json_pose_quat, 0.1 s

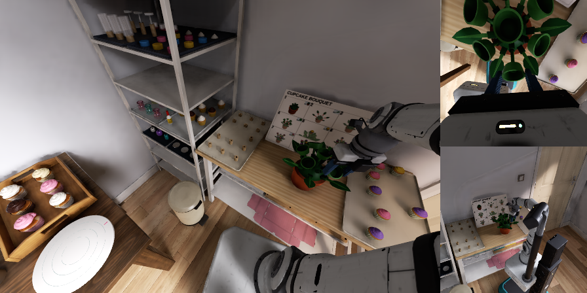R 390 -96 217, 6 1 -100, 25 -97 0, 49. Base. Camera -1 177 641, 64 23 -74, 34 -94 0
{"arm": {"position": [0.390, -0.096, 0.217], "rotation": [0.003, -0.992, -0.125, -0.031], "gripper": 0.049}, "base": [0.000, 0.000, 0.000]}

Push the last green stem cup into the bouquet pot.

{"arm": {"position": [0.392, -0.095, 0.213], "rotation": [0.002, -0.992, -0.125, -0.032], "gripper": 0.039}}
